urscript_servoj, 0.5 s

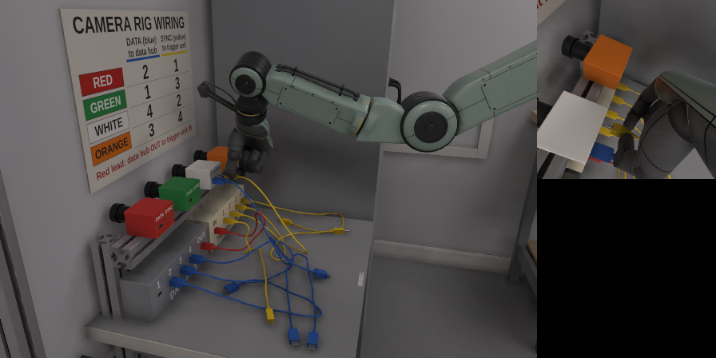R joints -26 53 57 -23 -103 103, 772 259 163, 16 33 -93, 21 -93 -29, 0, tips 22 42 129, 25 68 131, 8 54 76, -13 52 67. Torso joints 631. Camera 197 963 512, 53 -77 -36, -83 -56 0
servoj([-0.4503, 0.9193, 1.0020, -0.4000, -1.8001, 1.7901])
rq_move(255)
set_thumb([0.022, 0.042, 0.129])
set_index([0.025, 0.068, 0.131])
set_middle([0.008, 0.054, 0.076])
set_ring([-0.013, 0.052, 0.067])
set_torso([0.631])

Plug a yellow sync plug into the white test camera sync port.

servoj([-0.4495, 0.9539, 0.9310, -0.3960, -1.7696, 1.8029])
rq_move(254)
set_thumb([0.023, 0.048, 0.126])
set_index([0.026, 0.061, 0.127])
set_middle([0.008, 0.053, 0.076])
